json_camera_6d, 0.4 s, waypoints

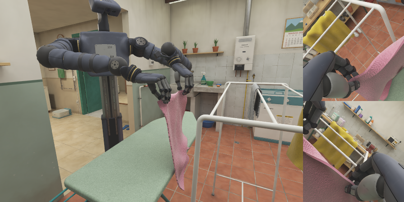R 54 -6 602, 46 88 10, 85 -41 -32, 0, tips 16 36 126, 22 53 126, 4 49 126, -13 47 122, -27 49 110. L 144 -45 755, -2 96 27, -72 -20 67, 3, tips 15 -45 124, 21 -64 125, 4 -62 126, -13 -58 121, -28 -59 110. Camera 1323, -3 -97 -23
{"right": {"position": [0.054, -0.006, 0.602], "rotation": [0.246, -0.233, 0.941, 0.854, -0.406, -0.324], "gripper": 0.000, "thumb": [0.016, 0.036, 0.126], "index": [0.022, 0.053, 0.126], "middle": [0.004, 0.049, 0.126], "ring": [-0.013, 0.047, 0.122], "little": [-0.027, 0.049, 0.110]}, "left": {"position": [0.144, -0.045, 0.755], "rotation": [-0.697, 0.181, -0.694, -0.717, -0.201, 0.667], "gripper": 0.003, "thumb": [0.015, -0.045, 0.124], "index": [0.021, -0.064, 0.125], "middle": [0.004, -0.062, 0.126], "ring": [-0.013, -0.058, 0.121], "little": [-0.028, -0.059, 0.110]}}

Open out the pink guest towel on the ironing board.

{"right": {"position": [-0.038, 0.099, 0.681], "rotation": [0.243, -0.233, 0.942, 0.947, -0.155, -0.283], "gripper": 0.000, "thumb": [0.015, 0.051, 0.121], "index": [0.020, 0.046, 0.124], "middle": [0.005, 0.045, 0.124], "ring": [-0.013, 0.046, 0.122], "little": [-0.027, 0.049, 0.110]}, "left": {"position": [0.052, 0.060, 0.834], "rotation": [-0.696, 0.184, -0.695, -0.689, -0.444, 0.573], "gripper": 0.000, "thumb": [0.016, -0.051, 0.121], "index": [0.021, -0.060, 0.124], "middle": [0.004, -0.060, 0.125], "ring": [-0.013, -0.058, 0.121], "little": [-0.028, -0.059, 0.110]}}
